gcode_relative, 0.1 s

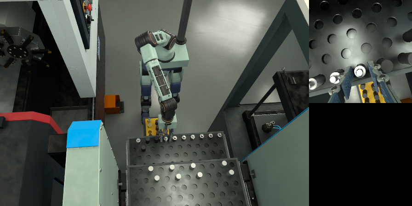R 647 -87 308, 26 -2 -96, -5 -100 1, 37. Base. Camera 1144 -276 1723, -46 10 -88, 13 99 4

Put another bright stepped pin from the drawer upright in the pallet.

G91 G1 X0.5 Y0.9 Z1.0 A0.0 B0.0 C0.0 S13.9
